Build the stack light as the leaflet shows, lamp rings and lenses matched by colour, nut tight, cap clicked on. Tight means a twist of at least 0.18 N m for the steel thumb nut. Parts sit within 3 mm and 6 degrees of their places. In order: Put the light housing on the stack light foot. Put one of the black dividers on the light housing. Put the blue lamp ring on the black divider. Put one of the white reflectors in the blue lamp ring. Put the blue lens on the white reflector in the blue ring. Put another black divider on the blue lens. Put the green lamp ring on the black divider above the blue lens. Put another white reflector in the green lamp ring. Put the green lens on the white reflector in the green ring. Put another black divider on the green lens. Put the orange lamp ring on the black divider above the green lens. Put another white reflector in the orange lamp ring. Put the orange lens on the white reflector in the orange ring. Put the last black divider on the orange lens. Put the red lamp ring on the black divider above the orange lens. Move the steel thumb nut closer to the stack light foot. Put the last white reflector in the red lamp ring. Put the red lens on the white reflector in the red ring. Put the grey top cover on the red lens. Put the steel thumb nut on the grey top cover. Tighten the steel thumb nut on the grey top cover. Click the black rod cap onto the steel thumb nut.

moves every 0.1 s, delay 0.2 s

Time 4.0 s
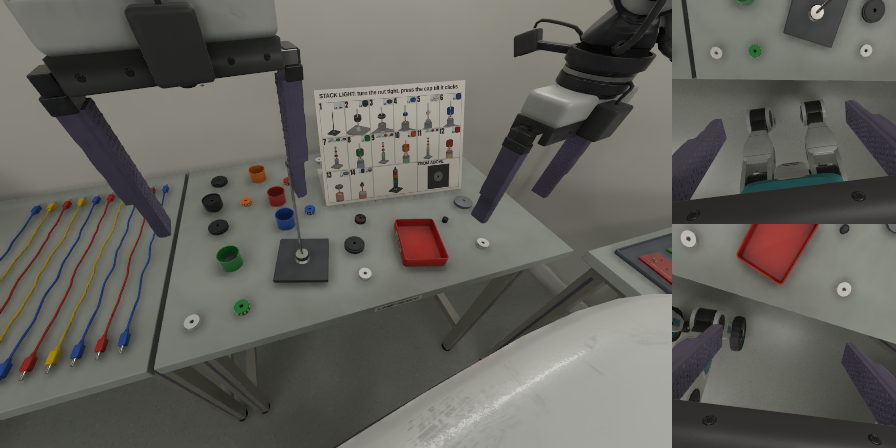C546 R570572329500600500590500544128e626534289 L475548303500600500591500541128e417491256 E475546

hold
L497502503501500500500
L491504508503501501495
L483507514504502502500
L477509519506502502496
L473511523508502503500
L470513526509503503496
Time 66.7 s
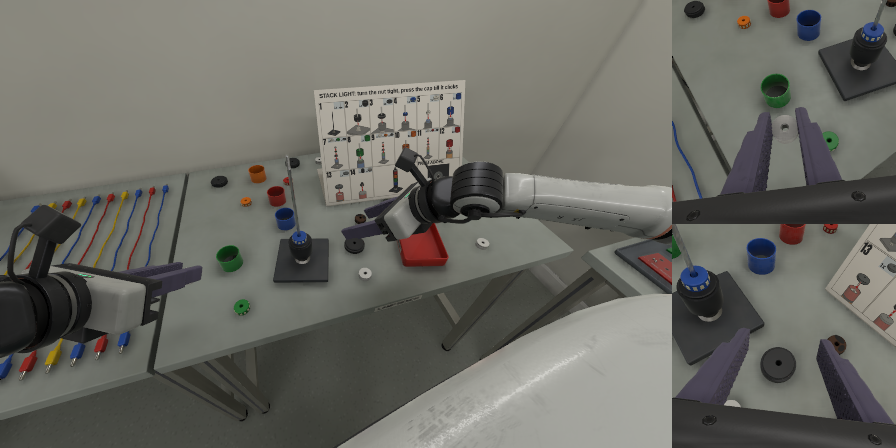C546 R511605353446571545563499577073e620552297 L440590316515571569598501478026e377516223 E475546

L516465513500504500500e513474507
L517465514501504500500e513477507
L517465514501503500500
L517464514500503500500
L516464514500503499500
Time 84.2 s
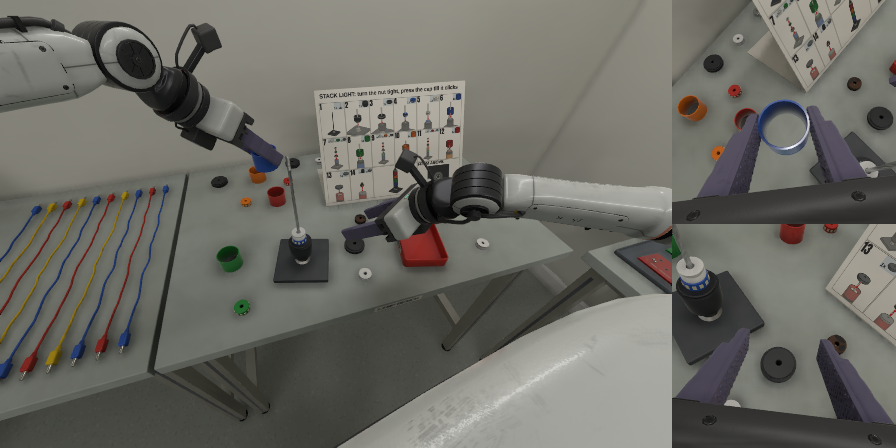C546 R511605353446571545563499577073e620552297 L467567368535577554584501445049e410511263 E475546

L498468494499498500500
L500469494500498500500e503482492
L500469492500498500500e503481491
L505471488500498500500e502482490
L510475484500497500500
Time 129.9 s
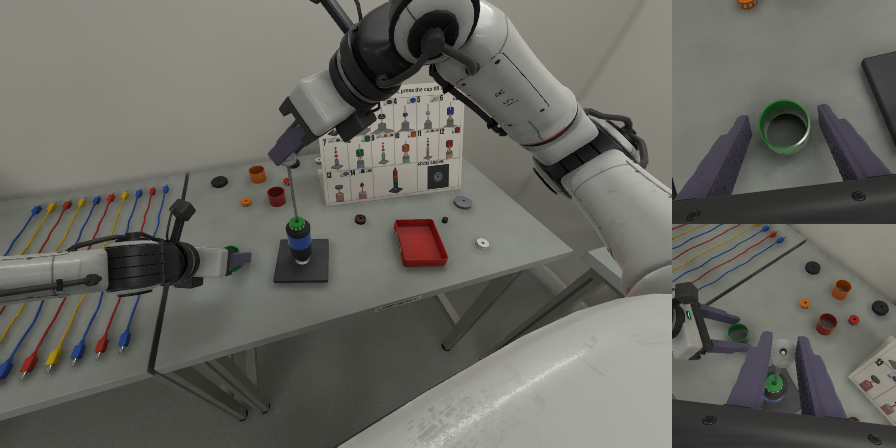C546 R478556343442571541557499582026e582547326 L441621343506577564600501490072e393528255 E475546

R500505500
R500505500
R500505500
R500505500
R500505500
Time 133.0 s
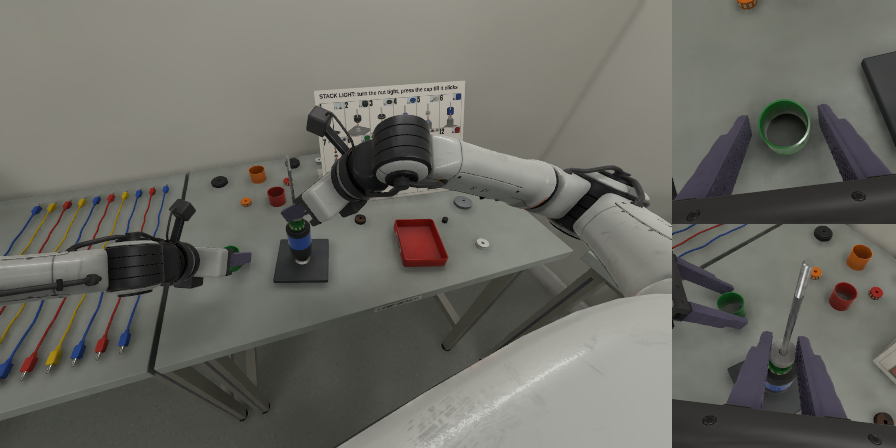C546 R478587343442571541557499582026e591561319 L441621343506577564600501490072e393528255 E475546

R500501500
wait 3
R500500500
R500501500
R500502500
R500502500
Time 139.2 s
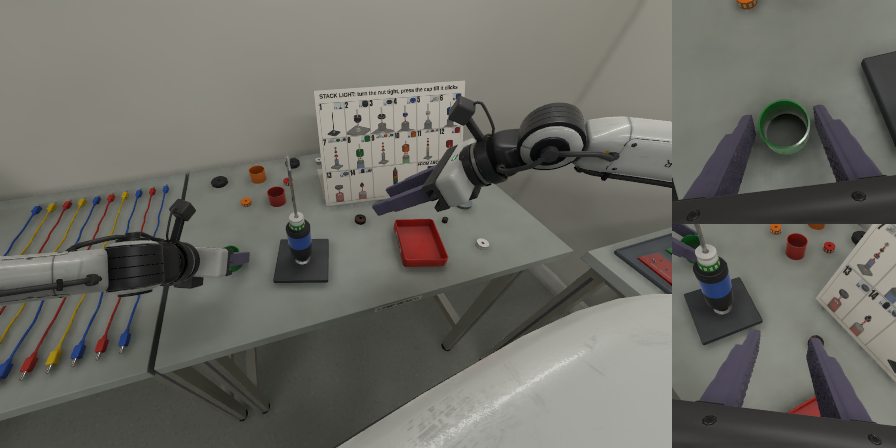C546 R522586350441571538553499584051e629531284 L441621343506577564600501490060e393528255 E475546

hold
L500500500500500500497
hold
L500500500500500500497
hold
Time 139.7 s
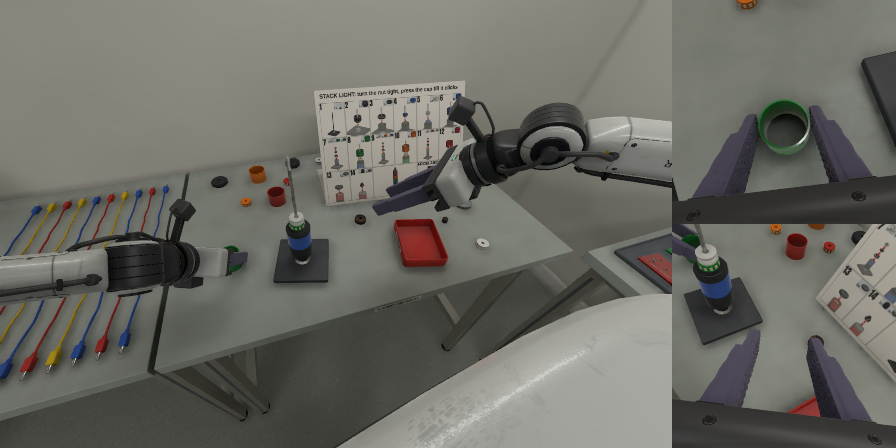C546 R522586350441571538553499584051e629531284 L441621343506577564600501490054e393528255 E475546

L500500500500500500497
hold
L500500500500500500497
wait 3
L500494500500500500497
L501488501500501500500
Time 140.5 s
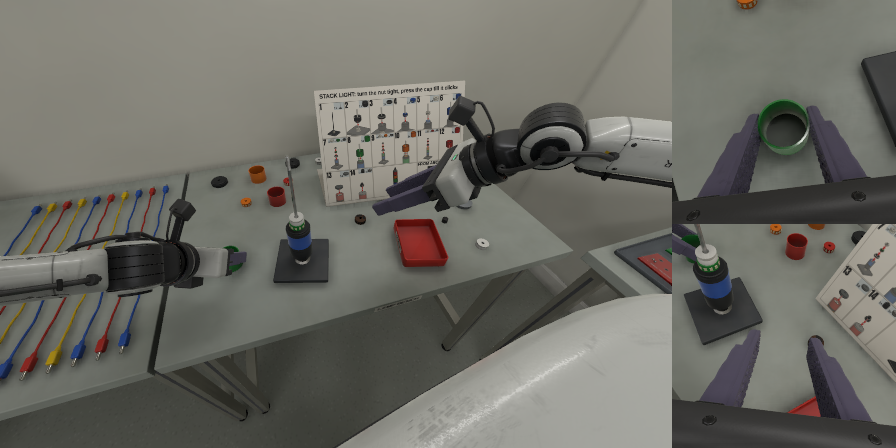C546 R522586350441571538553499584051e629531284 L441621343506577564600501490049e393528255 E475546

L501481501
L501476500500501500500
L502471500500502500500
L504468501500502500500e498483492
L505467501500503500500e498484492
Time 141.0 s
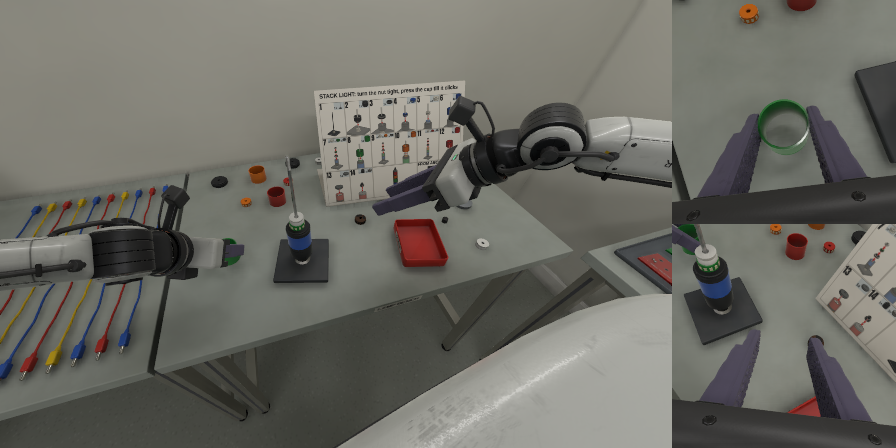C546 R522586350441571538553499584051e629531284 L441613343506577564599501489049e393522253 E475546

L505468501500503500500e501480492
L505468501500503500500
L506468501499503500500
L506468501500503500500
L507469500500503500500
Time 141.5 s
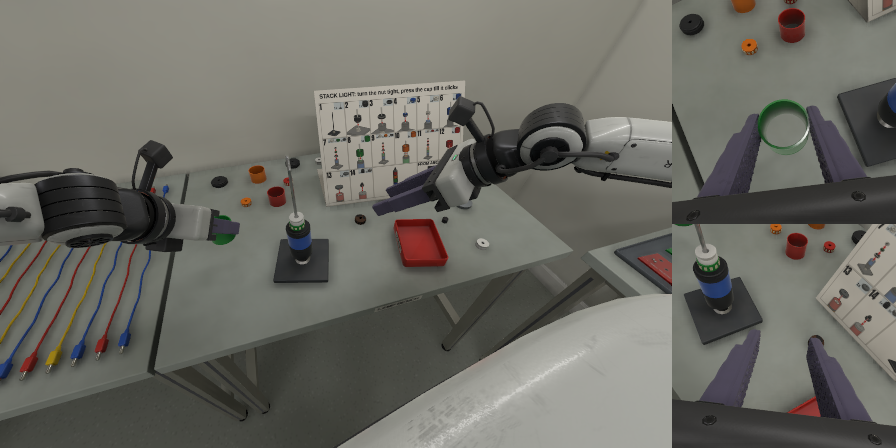C546 R522586350441571538553499584051e629531284 L444593344510577564599501483049e393509248 E475546

L507469500500503500500
L506468500500503500500e503485493
L506468500500503500500e503486493
L507468500500504500500e502489494
L508469500500504500500e502492495
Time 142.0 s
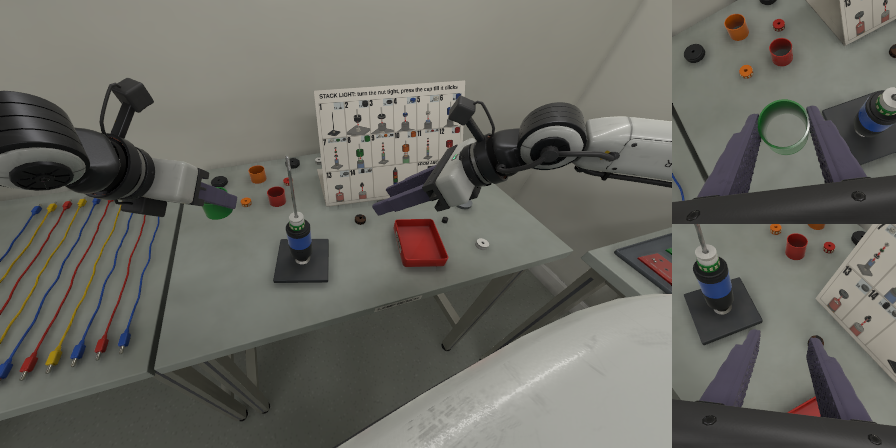C546 R523586350441571538553499584051e629531284 L447576344514577563597501478049e394501244 E475546

L507469500500503500500e503493496
L507468500500503500500e503493496
L508468500500503500500e503493497
L508468500500504500500e504493498
L509469501500504500500e505493500
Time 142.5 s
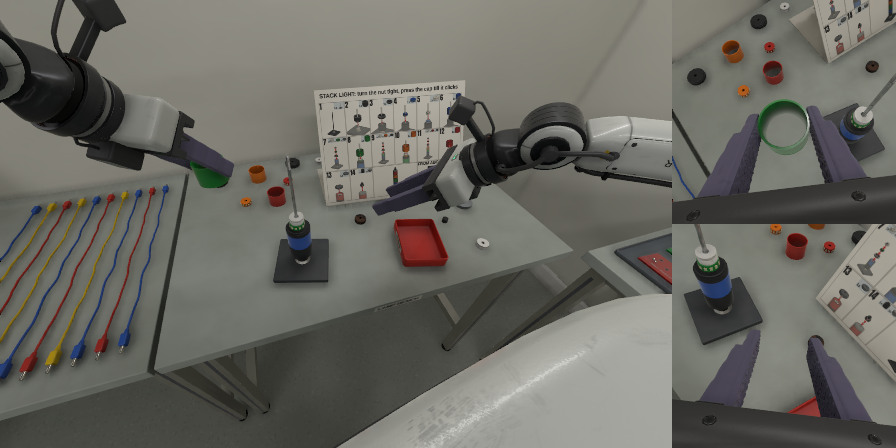C546 R522586350441571538553499584051e629531284 L452558344518577562596501471049e396497241 E475546

L513472501500503500500e507493502
L518474500500503500500e510492504
L524480500500504500500e512492506
L528486501500504500500e514493509
L531492502500503500500e516494511
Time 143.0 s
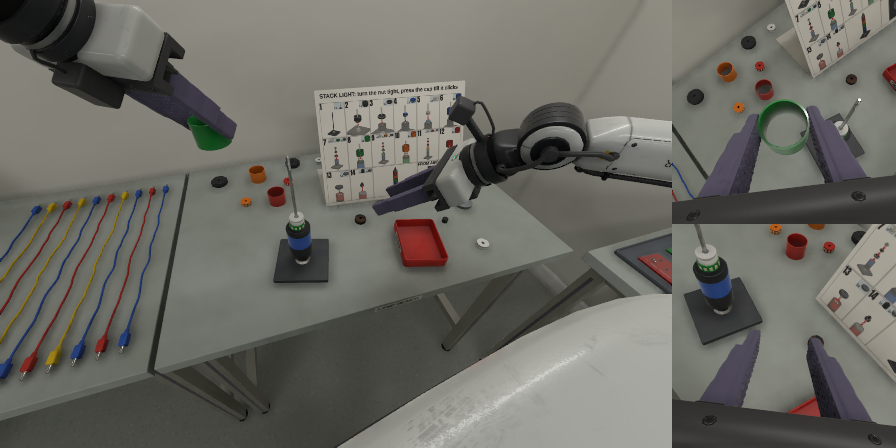C546 R523586350441571538554499584051e629531284 L459542344522577560594501465049e400492243 E475546

L533497501500503499500e517494511
L533501501501503499500
L531506501501503500500
L524517500
L515526500500502500500
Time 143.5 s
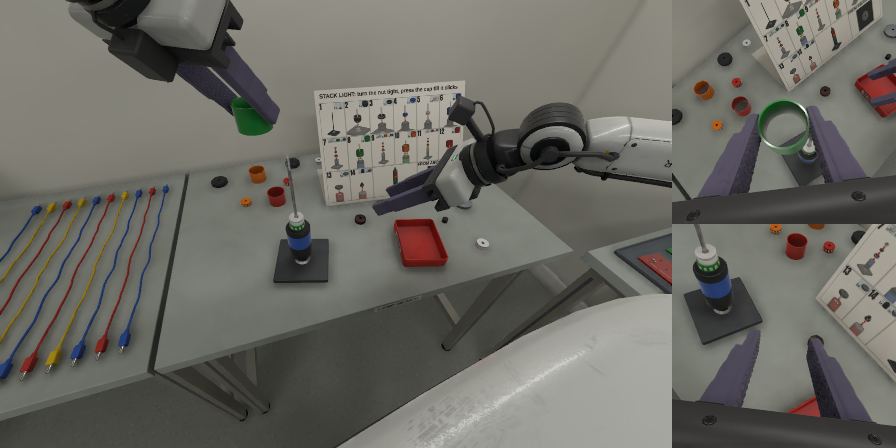C546 R523586350441571538554499584051e629532284 L477540344526576559591501459049e410490249 E475546

L506530500
L501531500e499505505
L500532500e500505504
L500533500e500507506
L500533500e501508507
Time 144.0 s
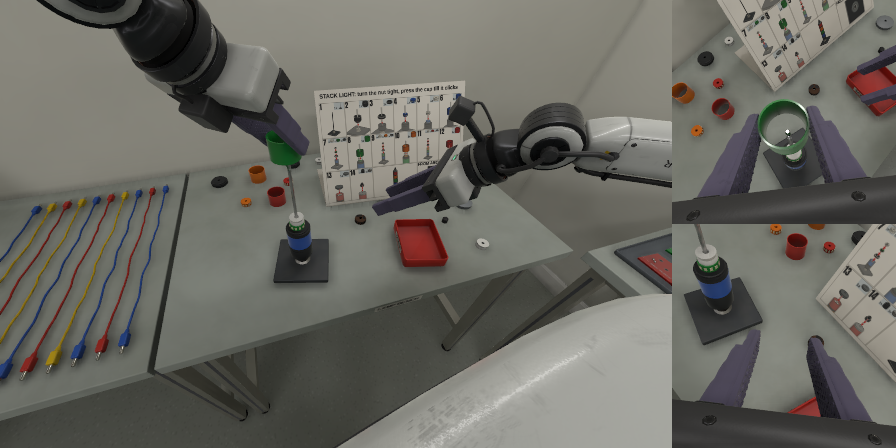C546 R523586350441571538553499584051e629531284 L483553344527577558590501457049e411492252 E475546

L500532500e502507507
L500533500
L499532500
L499530499
L500528499
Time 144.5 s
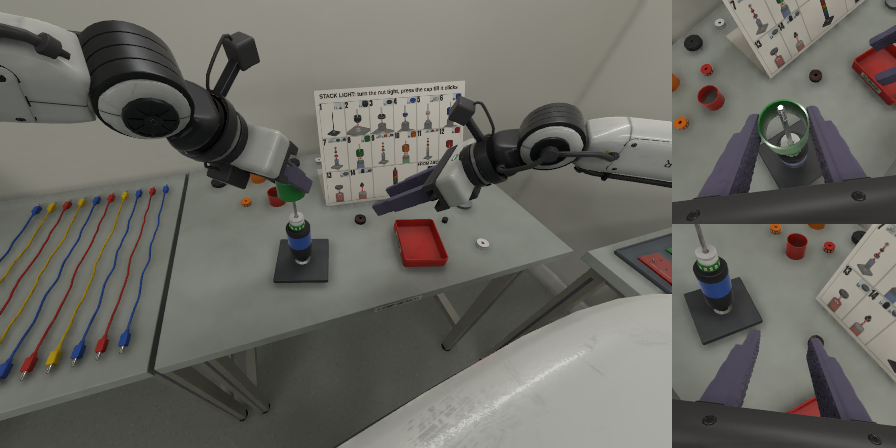C546 R522586350441571538554499584051e629531284 L483573344527577558590501457049e411498257 E475546

L501524500e504507507
L500520500e504505506
L500514500
L500510499
L500505500
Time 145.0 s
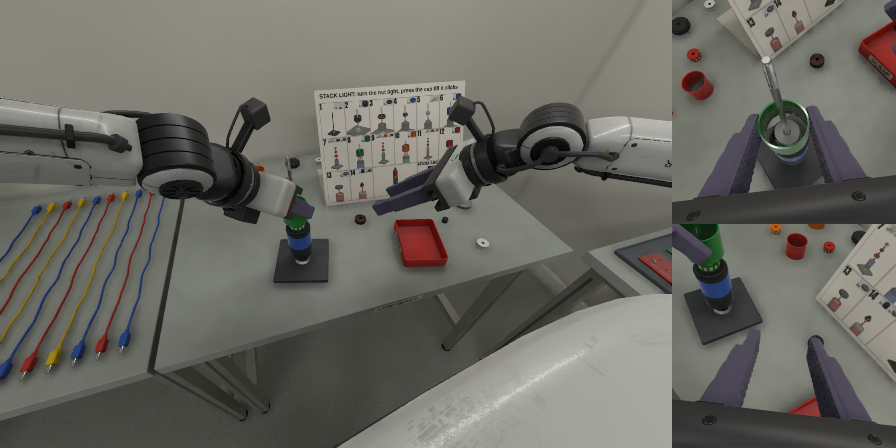C546 R522586350441571538554499584051e629531284 L483587344527577558590501457049e412502261 E475546

hold
hold
hold
L500501500
L501502500
L501504500
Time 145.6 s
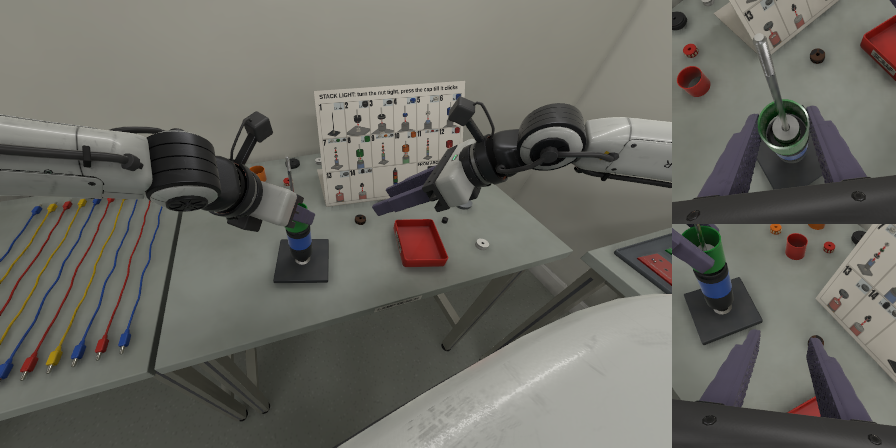C546 R522586350441571538553499584051e629531284 L483589344527577558590501457049e413503261 E475546

L500504500
L500503500
L500503500
hold
L500502500
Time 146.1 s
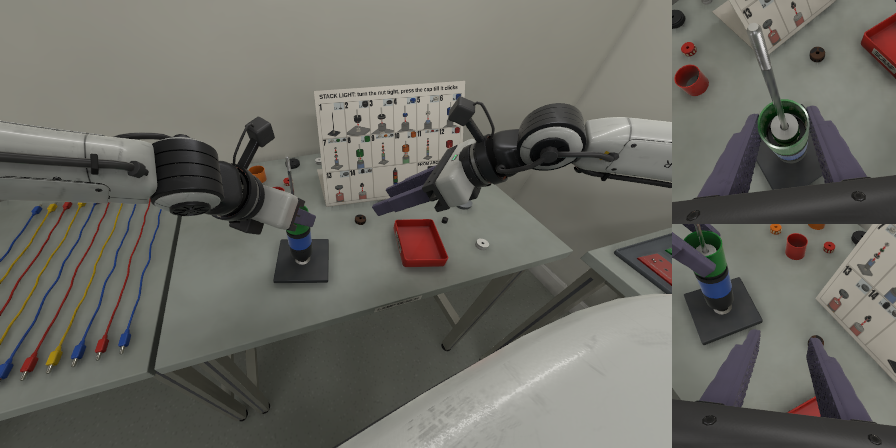C546 R522586350441571538553499584051e629531284 L483591344527577558590501457049e413504262 E475546

L500502500
L500502500
L500502500
L500502500
L500502500
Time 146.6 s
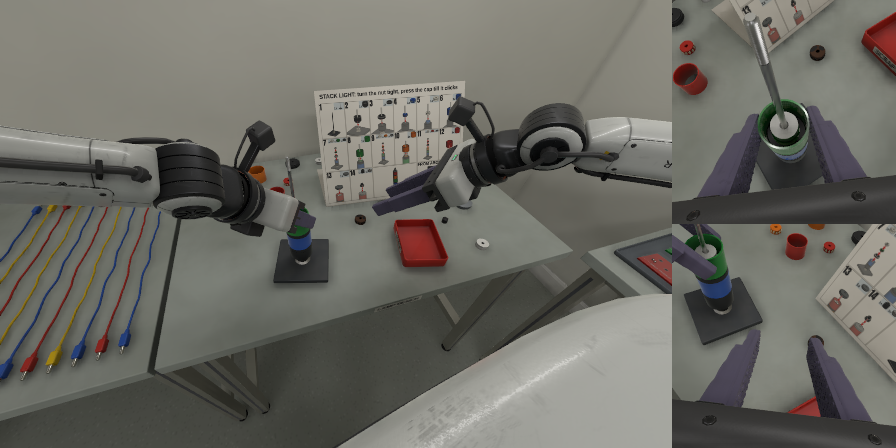C546 R522586350441571538553499584051e629531284 L483592344527577558590501457049e413505262 E475546

hold
L500500500
hold
hold
hold
hold
hold
L500500500500500500523
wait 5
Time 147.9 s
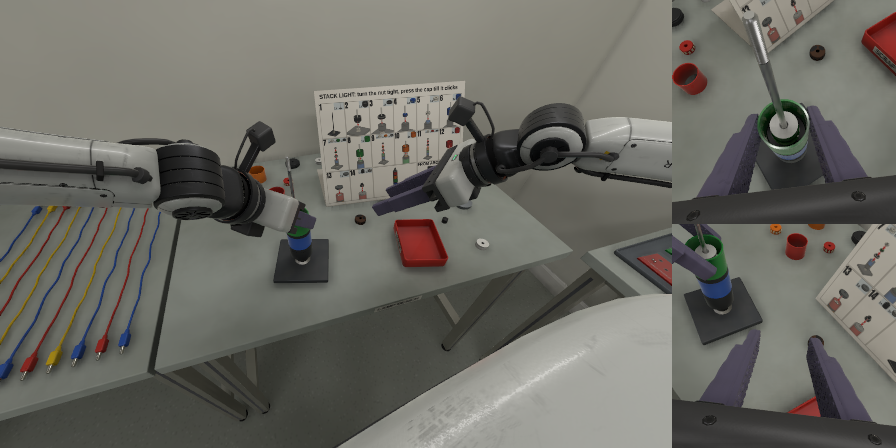C546 R522586350441571538553499584051e629531284 L483592344527577558590501457070e413505262 E475546

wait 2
L497499493
L493497485
L488495478
L484495475500499500500
L474495486500498500500
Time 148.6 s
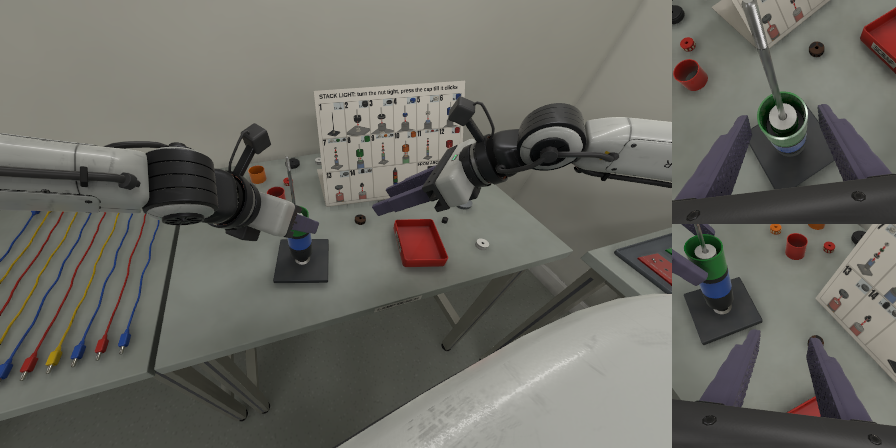C546 R522586350440571538553499585051e629531284 L481591340527576558590501457072e408503258 E475546

L464496501500497500500e482496481
L460497513500496499500e486497485
L460496521501496499500e489500490
L461496524501496500500e490505493
L461498523501495500500e485516495
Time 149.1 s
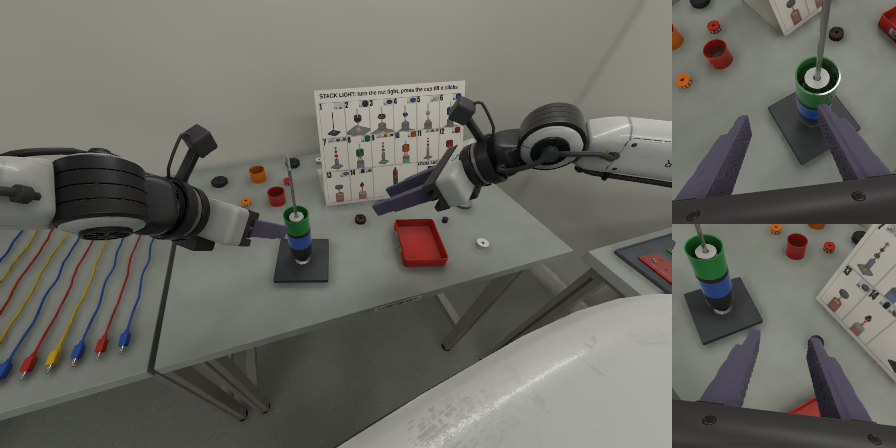C546 R523586350440571538553499584051e629531284 L463588338525576561592500462072e399502250 E475546

L462498524501495500500e485518496
L463498525501496500500e491514499
L465500527501497500500e496514502
L467502530502497500500e498516506
L469504533502497500500
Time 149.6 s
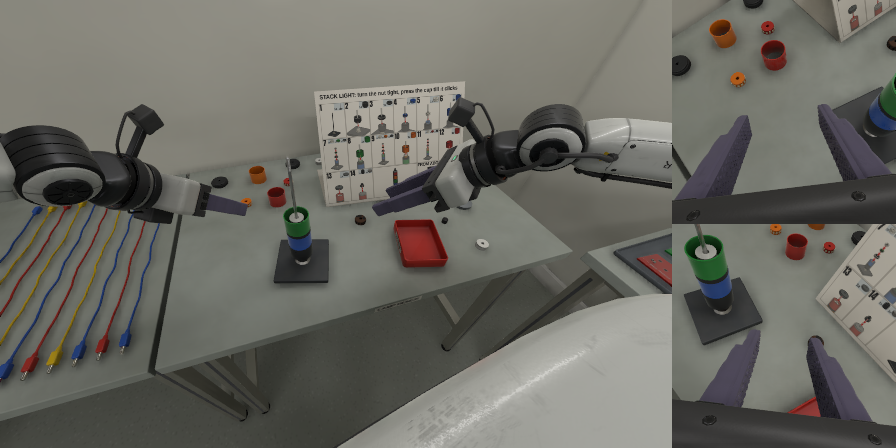C546 R523587350441571538554499584051e629532284 L442587352520575563595501469072e393511248 E475546

L471506534502497500500
L473508534502498500500
L473507534502498500500
L474506533502498500500
L477505532502498500500e516521518
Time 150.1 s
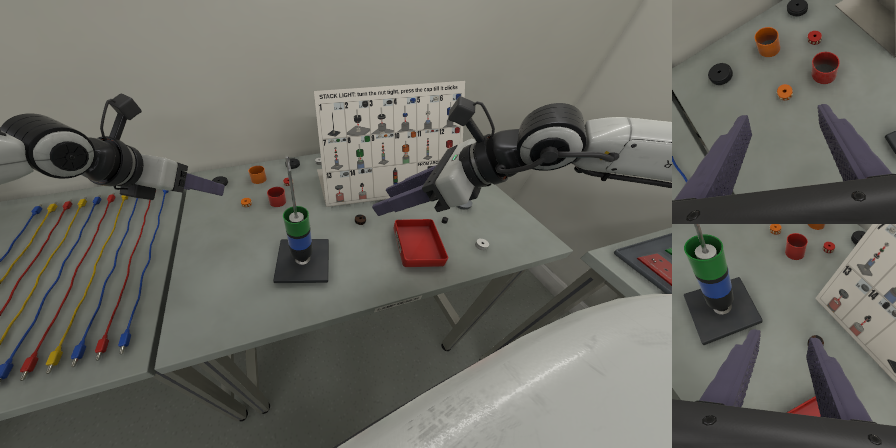C546 R523586350441571538554499584051e629531284 L426590370518573566596500473072e395524256 E475546

L480505527502498500500
L484504522502498501500
L488503516
L491502511
L495501506501499500500
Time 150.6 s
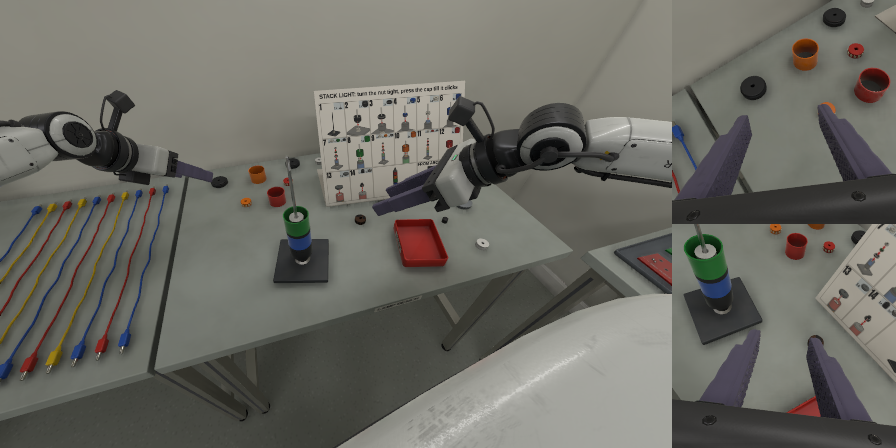C546 R523586350441571538554499584051e629531284 L415593385516571568597501476072e403535264 E475546

hold
hold
hold
hold
E502500
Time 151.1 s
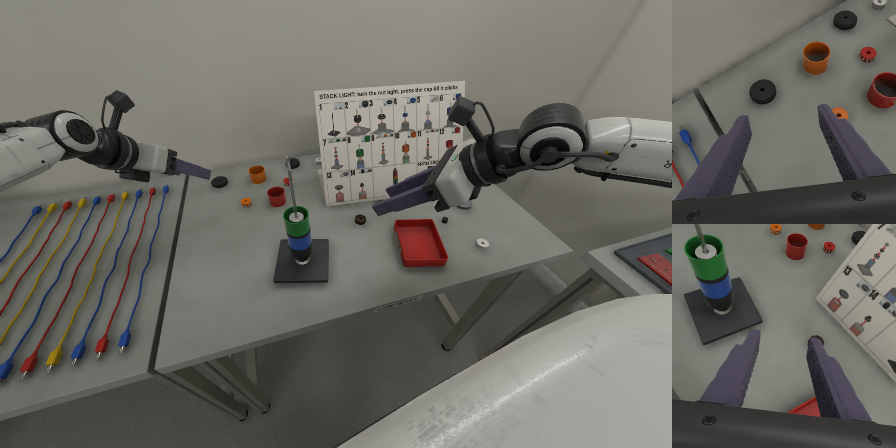C546 R522586350441571538553499584051e629532284 L413594387516571569597501477072e404536265 E475546

E516504
E544510
E577518
E608526
E629531
E639533
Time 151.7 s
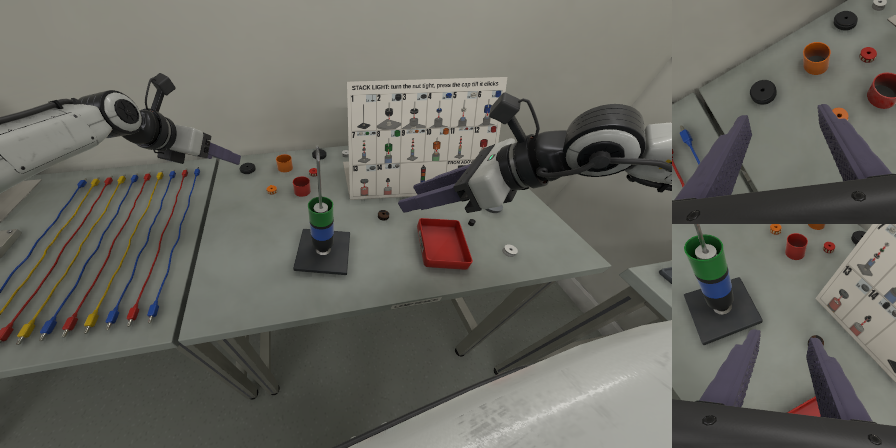C549 R547585343450571550570499571051e637531256 L448593403530571564590501457072e414535286 E487549

E634531
E617527
E588521
E553513
hold
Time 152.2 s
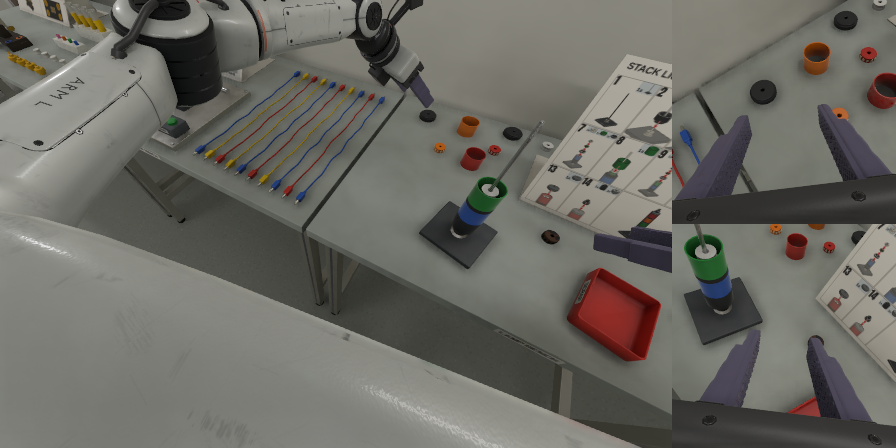C558 R608583289495571571600499508051e620528165 L572590399565571529540501408072e469533332 E528558

hold
hold
hold
hold
hold
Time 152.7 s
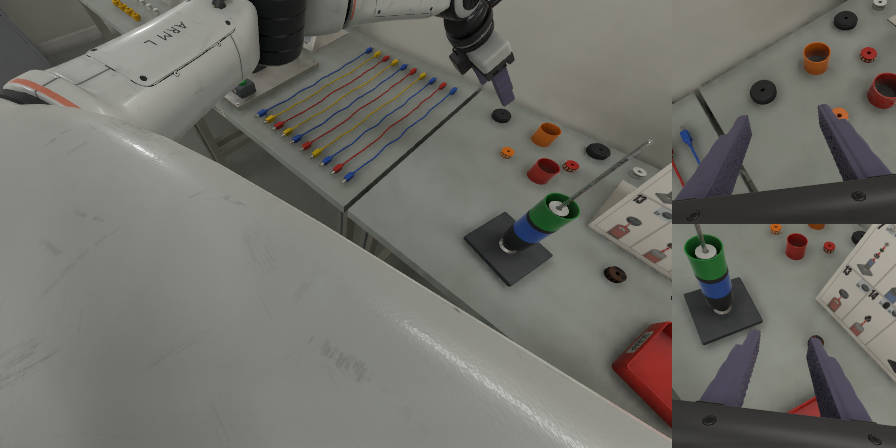C560 R614582275504571571600499495051e610527150 L593589389568571521528501404072e483532336 E535560

B501500500
B509500500
B524500500
L501502502 B539500500
B548500500
B548500499
B541500499
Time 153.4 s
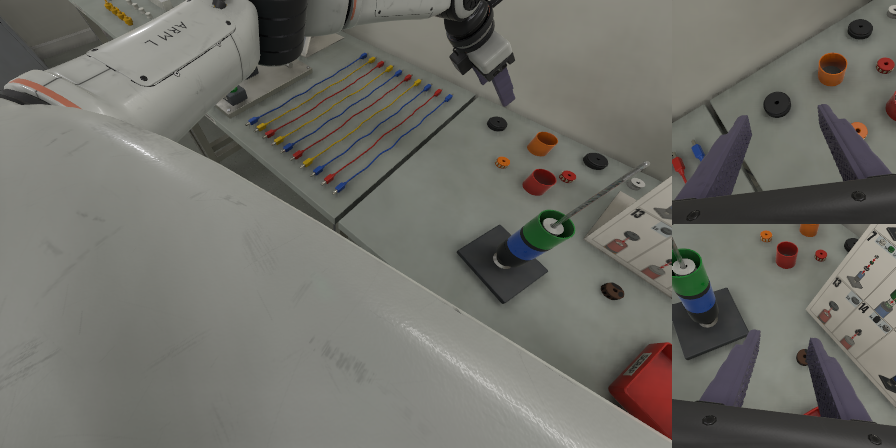C560 R614582275504571571600499495051e608527148 L593589389568570521528501404072e481532334 E535560

B527500500
hold
hold
hold
hold
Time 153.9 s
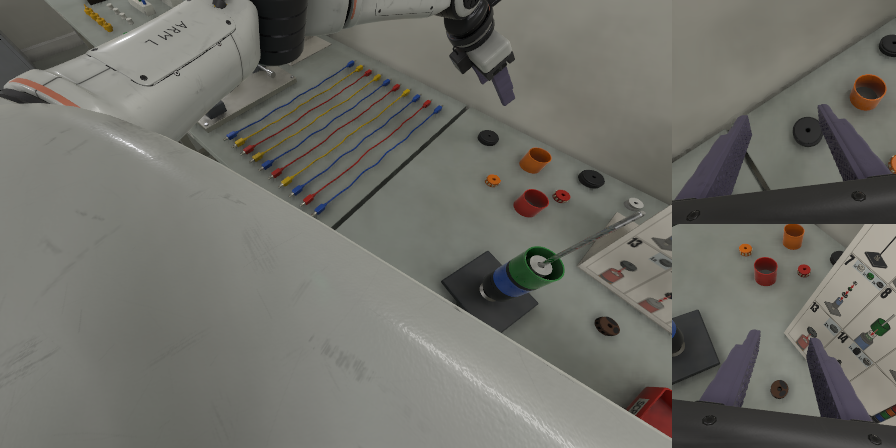C560 R614582275504571570600499495051e610527150 L592590389568571520528501404072e482532335 E535560

hold
hold
hold
L499500500
L499500501 B500500499
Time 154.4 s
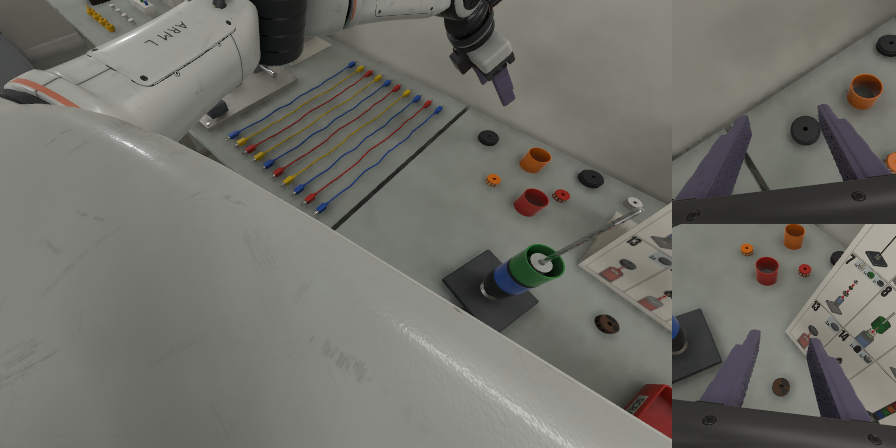C560 R614582275504571571600499495051e610527150 L593589389568571521528501404072e483532336 E535560

Re498472503 L498500501 B500500498
R502493501502500499500e495455505 L498500500 B500500497
R500496501501500499500 L497500502500499500500 B500500496
R497503499499500500500 L496500502 B501500495
L495501502500499500500 B501500494
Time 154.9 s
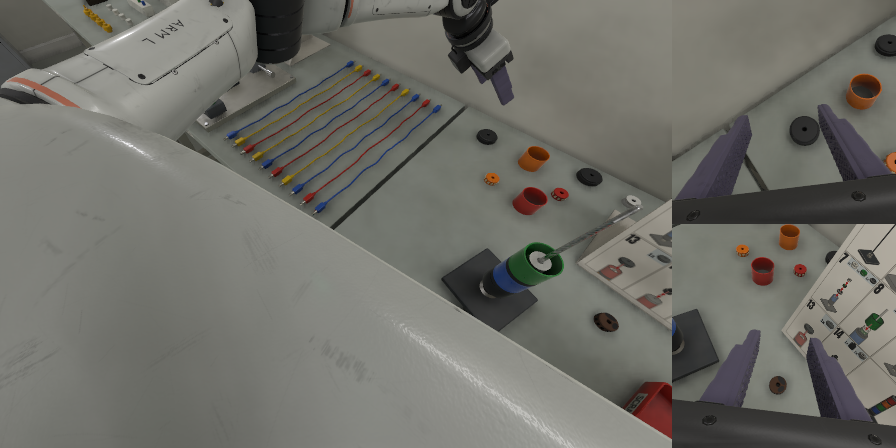C560 R615581274505570571600499494051e609521150 L592589389568571521528501404072e481532336 E535560

R501501498 L495500503 B501500493
R501500497 L493500503500499500500 B500500492
Re499502498 L491500504 B500500492
R501500498 L490500504500498500500 B501500491
R501500498500501500500 L490500505 B501500489
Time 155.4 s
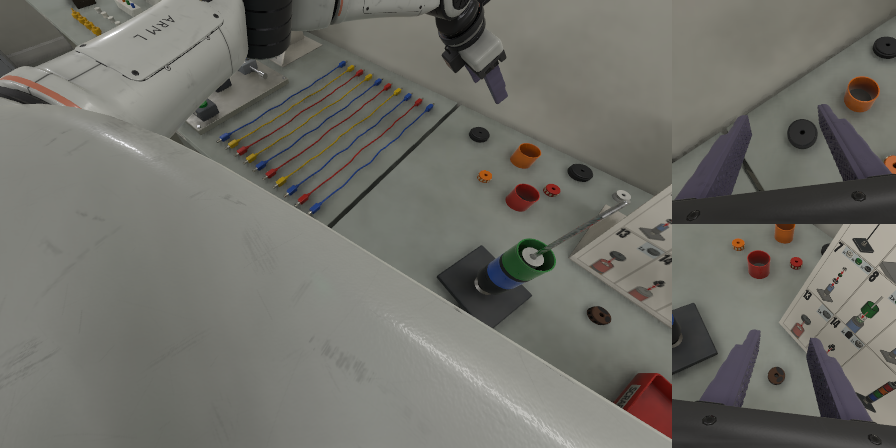C560 R615582273505571571600499494051e608515151 L588589391567570522530501405072e478531338 E535560

R501500498 L489500505500498500500 B501500488
R501500498e499502498 L487499505500498500500 B501500488
R501500498e500503498 L486499507500498500500 B501500487
Re500501499 L485501507500498500500 B501500486
R501501498500501500500 L484501506500497500500 B501500485
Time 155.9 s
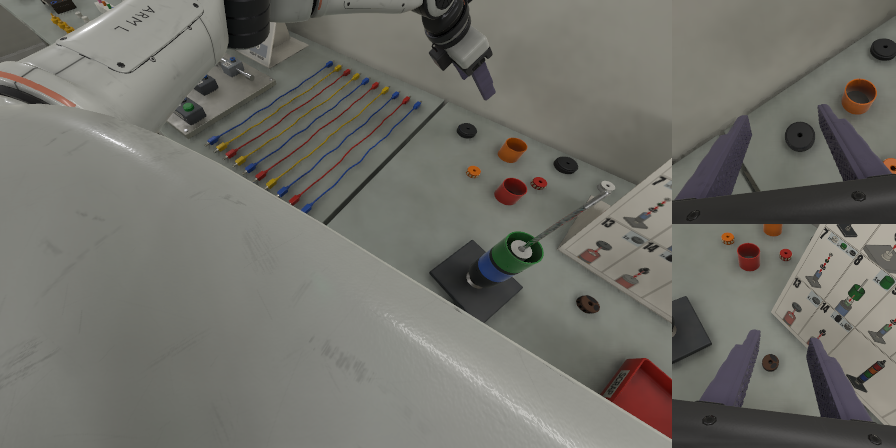C560 R615582272505570571600499493051e607516150 L581589394567570525534501406072e471529340 E535560

L482500507500497500500 B501500485
R500499498 L481499507500497500500 B502500484
Re499502498 L480500508500497501500 B502500483
R501500499 L480501508499497501500 B502500482
R501500499 L479500507500497500500e483494502 B501500482
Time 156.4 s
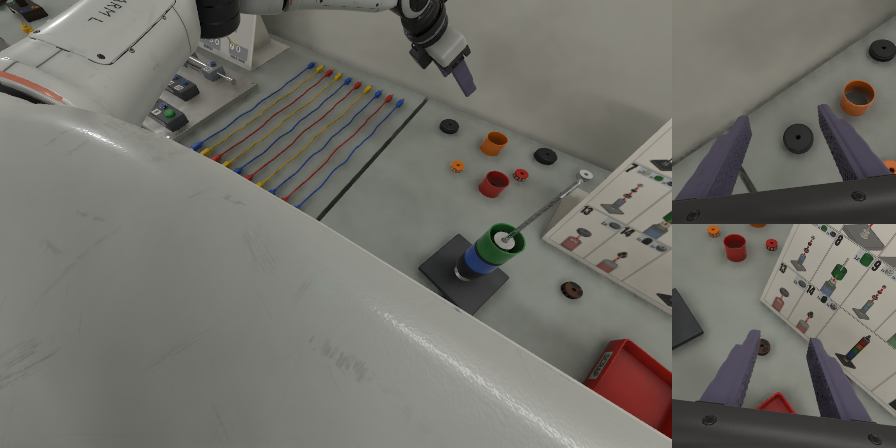C560 R616582271506570571600499492051e607514150 L572590397565570529539501408072e463528341 E535560

R501500498499501500500 L477500507500497500500e482492501 B501500481
L476500508500497500500 B502500480
R500500499 L476500508500496500500 B502500480
L475500508500496500500 B502500480
R500500499 L473499507500496500500 B502500479
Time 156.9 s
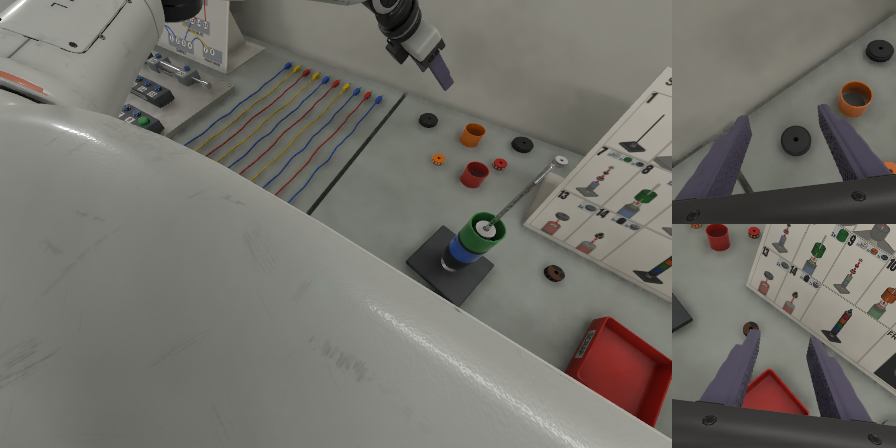C560 R616581271507571570600499492051e607515150 L560589402563570533545501411072e454524342 E535560

R501500498 L473500506499496500500 B502500478
R501500498500501500500 L472501506499496500500 B501500478
L471500507500496500500e479494498 B501500477
R500500499e500502499 L470500506500496500500 B502500477
Re500504498 L470500506500496500500 B503500477
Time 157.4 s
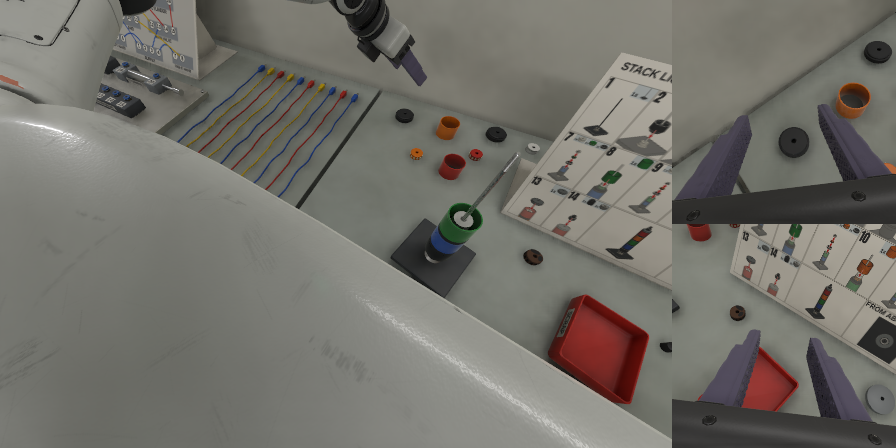C560 R616582270507571570600499491051e606514148 L543589406560570538552501415072e440522342 E535560

L469501506500495501500 B502500477
L469499505500495500500 B502500476
R500500499 L468500504500495500500 B502500476
R501500499 L469501504500495500500e478497493 B502500476
L468501503500496500500 B502500475
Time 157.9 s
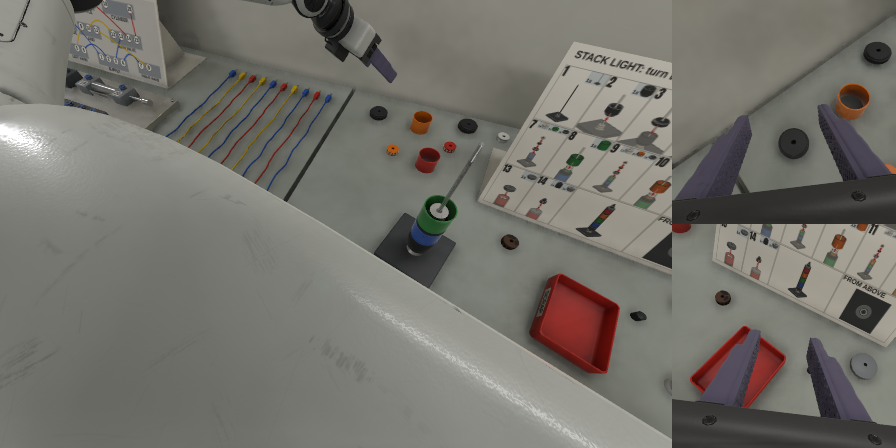C560 R616582270507571570600499491051e605514148 L525589409556570543560501420072e427521339 E535560

R500500499 L467499502500496500500 B502500475
L467500502499495501500 B502500476
L467500502499495500500 B502500476
L466500501500495500500 B502500475
L466500500500495500500 B502500475
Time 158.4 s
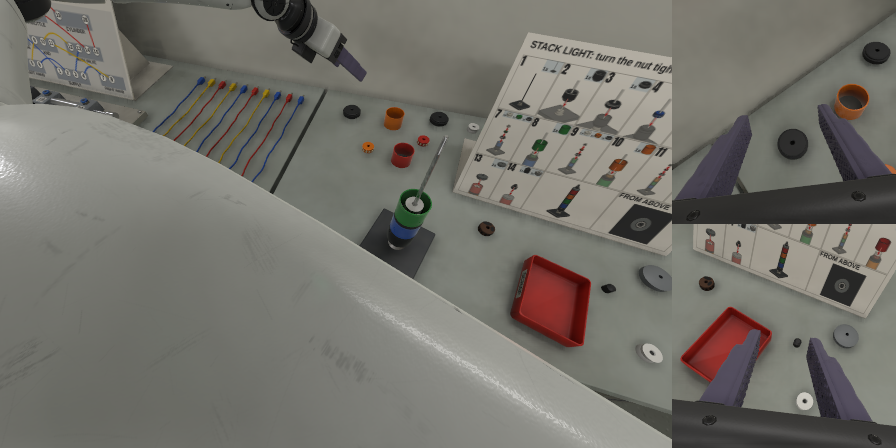C560 R616583270507571570600499491051e606514149 L509590410553571547566501425072e415522334 E535560

L467500500500495500500 B502500476
L467500499500495500500 B502499476
L467500498500495500500 B502499476
L467500498500495501500 B502500476
L467500498500495500500 B502501476
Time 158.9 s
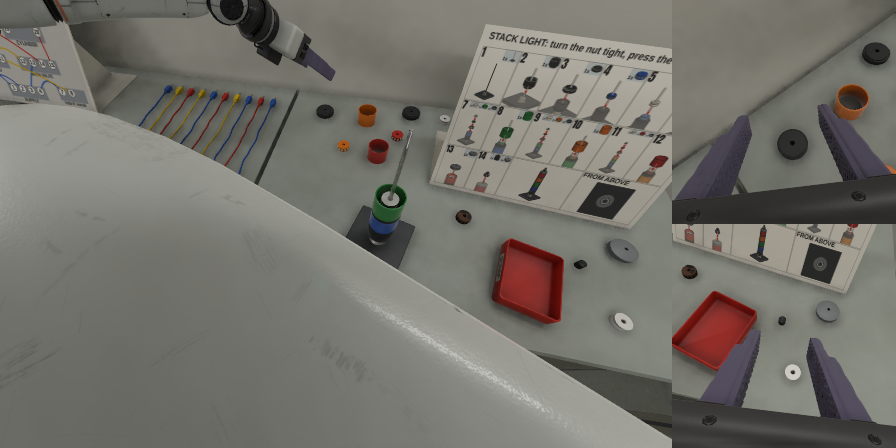C560 R616582270507571570600499491051e605514148 L488590410547570553574501433072e400527326 E535560

R499500501 L467501497499496500500 B502500476
L468501496500496500500 B502500477
L470500495500495500500 B502500478
R500500501 L469500495500495500500 B502500478
L469501495500495500500e485514481 B502500478
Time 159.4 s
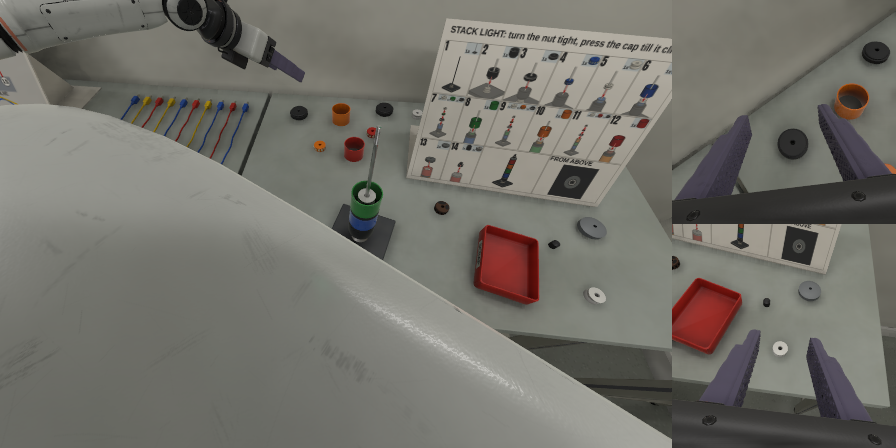C560 R616582270507571570600499491051e605514148 L470590408542570557580501440072e389533316 E535560

L471500495500496500500e488517481 B502500478
R500500501 L472500494500496500500e489517481 B502500479
L472500493500495500500e490515481 B502500480
R499500501 L472501492499496500500e491514480 B502500480
L473501492499496500500e492514481 B501500480
